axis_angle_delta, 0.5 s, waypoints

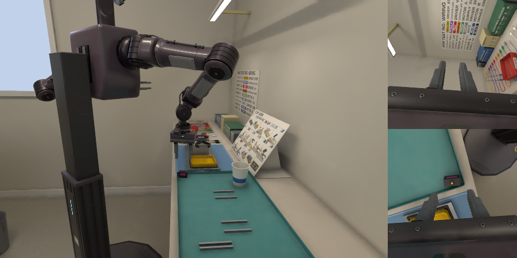R 242 -261 968, 0 0 -100, -54 84 0, 53. L 445 263 1258, 94 -35 1, 1 0 -100, 24. Base. Camera -413 -919 1349, 72 65 -26, 67 -74 2

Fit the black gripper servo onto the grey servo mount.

right position: -0.1 -0.2 -7.5; rotation: -0.04 0.04 1.00 0.5
left position: 0.1 0.0 0.0; rotation: -0.81 0.47 0.36 0.1
base: 0.0 0.0 0.0
